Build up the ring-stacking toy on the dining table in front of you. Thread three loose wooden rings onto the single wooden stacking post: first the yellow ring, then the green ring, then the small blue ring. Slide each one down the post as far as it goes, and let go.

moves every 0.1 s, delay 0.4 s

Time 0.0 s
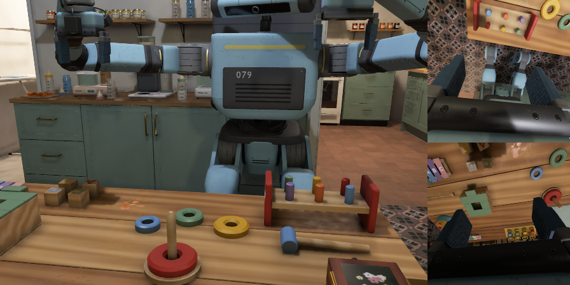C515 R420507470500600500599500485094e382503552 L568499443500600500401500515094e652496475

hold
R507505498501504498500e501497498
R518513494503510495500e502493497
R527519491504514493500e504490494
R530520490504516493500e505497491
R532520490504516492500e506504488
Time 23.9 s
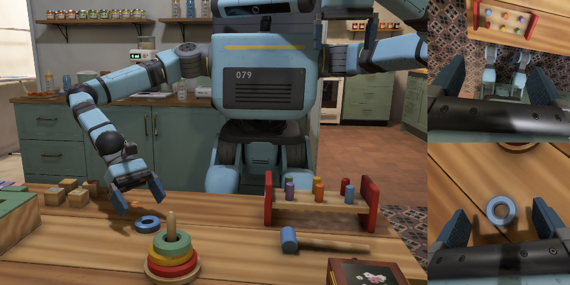C515 R458591440552567447428500430094e388541550 L568499443500600500401500515094e652496475

R501503499500500501460
R500502499500500500460
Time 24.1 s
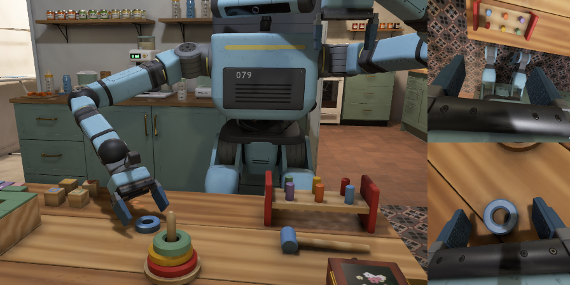C515 R460595438552567447428500430094e390543549 L567499443500600500401500515094e652496475

R500501499500500500460
R501500500500500500460
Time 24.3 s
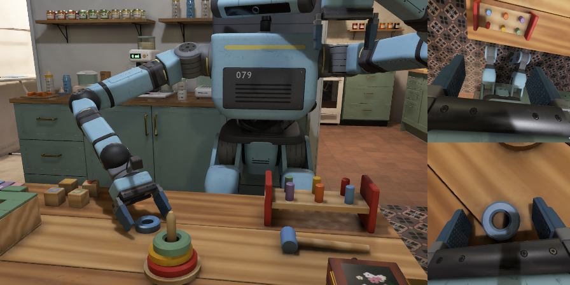C515 R461596437552567447428500430094e390544548 L568499443500600500401500515094e652496475

R501500500500500500490
R500500500500500500490
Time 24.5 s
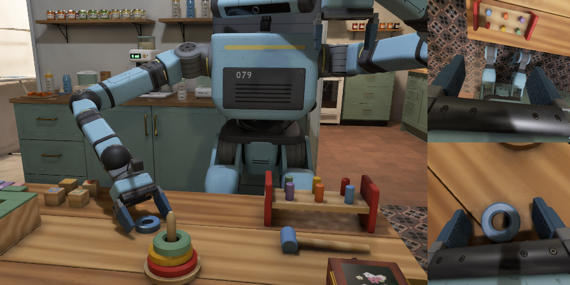C515 R461597437552567447428500430081e391544548 L568499443500600500401500515094e652496475

R500500500500500500490
hold
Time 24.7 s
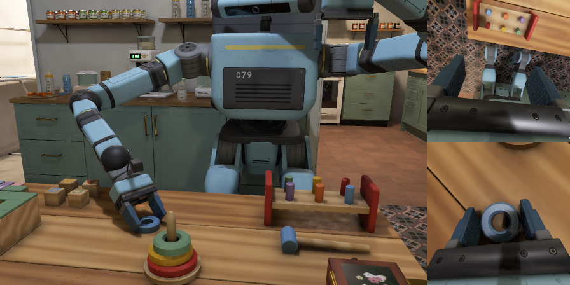C515 R461597437552567447428500430061e391544548 L568499443500600500401500515094e652496475

hold
hold
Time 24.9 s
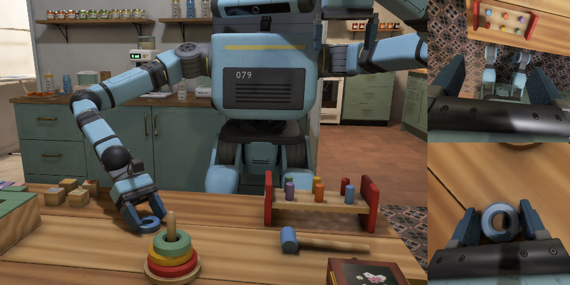C515 R461597437552567447428500430061e391544548 L568499443500600500401500515094e652496475

R501488499
R502474496
R504465490
R508462483e504484485
R511462477
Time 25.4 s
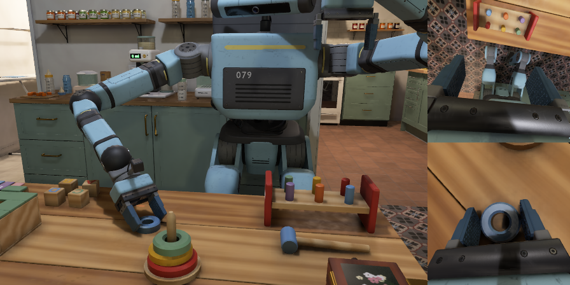C515 R461597437552567447428500430061e391543548 L567499443500600500401500515094e652496475

R513463472
R515468469
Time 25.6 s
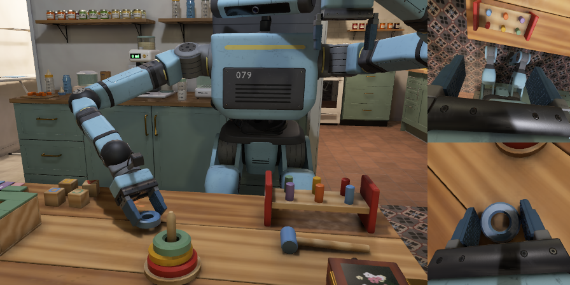C515 R462590436552567447428500430061e390541546 L568499443500600500401500515094e652496475

R517472466
R519477464
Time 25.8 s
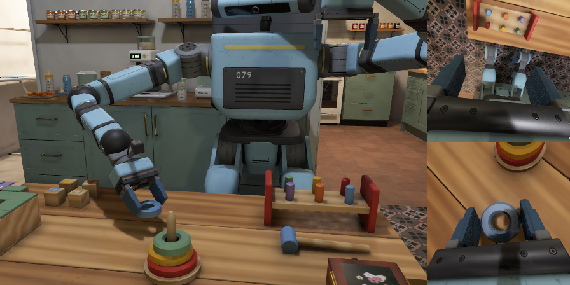C515 R464581431552567447428500430061e392537541 L567499443500600500401500515094e652496475

R519483463
R519490461
